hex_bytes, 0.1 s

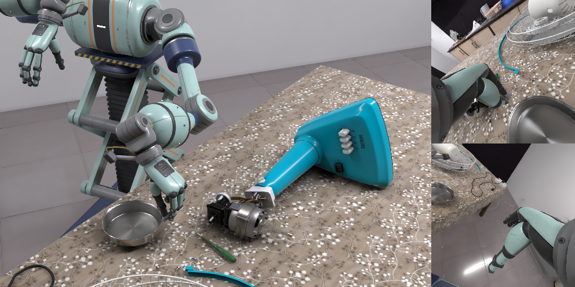R -456 595 1306, 0 100 0, -41 0 -91, 96, tips 15 -12 123, 21 106 124, 4 106 125, -13 107 122. L -107 796 952, 1 100 -2, -81 2 59, 0, tips 15 -37 124, 16 -56 126, 6 -45 62, -10 -44 55. Camera 877, 0 53 85, 100 -1 0

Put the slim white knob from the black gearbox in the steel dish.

8008008008008008000008008008008008008008008008008008008008578E97FB7F87FD896FE8800800800800800800800800800800800800
